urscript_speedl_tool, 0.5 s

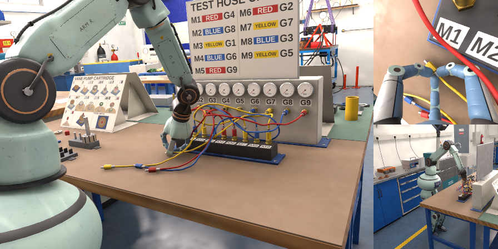R -87 368 1020, -30 91 27, 68 41 -61, 8, tips 0 -15 129, 11 4 131, -9 3 132. Base. Camera 1179, -2 25 97, 100 9 0

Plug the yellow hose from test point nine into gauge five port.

speedl(in_tool([0.002, -0.028, -0.064, 0.00, 0.00, 0.00]), a=5)
rq_move(255)
set_thumb([0.000, 0.006, -0.001])
set_index([-0.007, -0.004, -0.001])
set_middle([0.005, -0.004, -0.002])
set_base([0.000, 0.000, 0.000])
